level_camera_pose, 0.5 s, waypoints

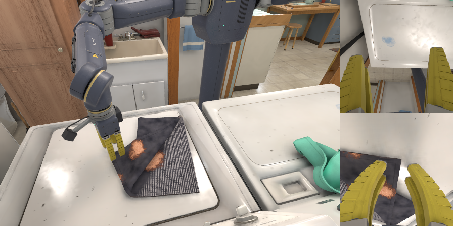R -185 458 377, 0 100 0, -58 0 81, 40. L 743 211 553, 0 100 0, -94 0 -35, 110. Camera 497, -1 63 77, 100 1 0
R454615344500600500442500581040 L686553388500600500406500465110

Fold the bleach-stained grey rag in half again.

R455621343500600500443500582018
